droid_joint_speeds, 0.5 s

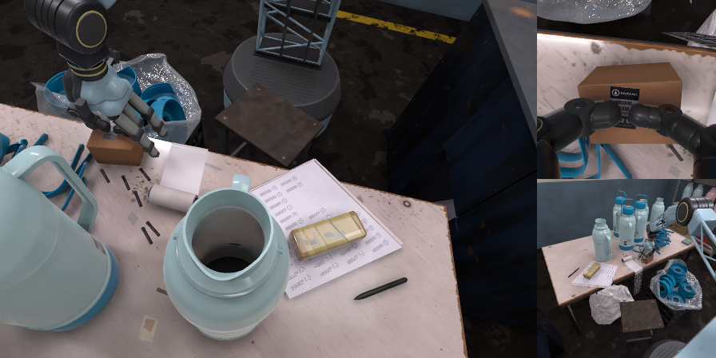R joints 21 66 -1 65 -5 48 -110, 853 -340 672, 0 -10 -100, -4 99 -10, 6, tips 0 -17 157, 30 102 172, 0 12 158, -30 103 172. Torso joints 405. Camera 1231 33 1237, -52 0 -85, -19 97 12

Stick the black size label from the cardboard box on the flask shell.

[0.14, 0.03, 0.18, -0.08, 0.00, 0.11, -0.37, 0.80, 0.000, -0.020, 0.002, 0.000, 0.040, -0.028, 0.000, 0.023, 0.003, 0.000, 0.038, -0.026, 0.000]
